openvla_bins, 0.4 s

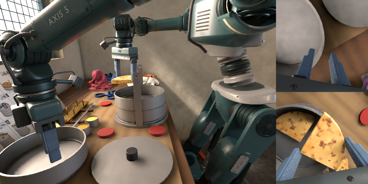R -53 -66 680, 2 94 33, -72 -22 66, 87. L -182 125 339, 6 96 28, 66 17 -73, 30. Base. Camera 306, -6 -96 -28

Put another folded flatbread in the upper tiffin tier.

149 145 129 129 138 132 179 128 128 128 128 128 128 69 128 128 128
